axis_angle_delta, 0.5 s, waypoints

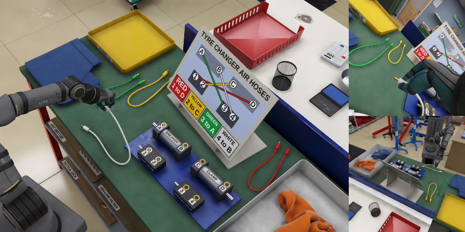R 521 102 124, 1 -2 -100, 94 -34 2, 2, tips 14 28 104, 13 48 105, 5 38 53. Base. Camera -124 -611 1315, 51 33 -80, 58 -81 4

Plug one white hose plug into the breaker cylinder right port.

position: 1.6 -3.6 1.8; rotation: -0.95 0.31 0.02 19.0; gripper: 0.0; thumb: 0.1 1.4 -0.5; index: 0.2 -1.4 -0.6; middle: 0.0 0.0 0.0
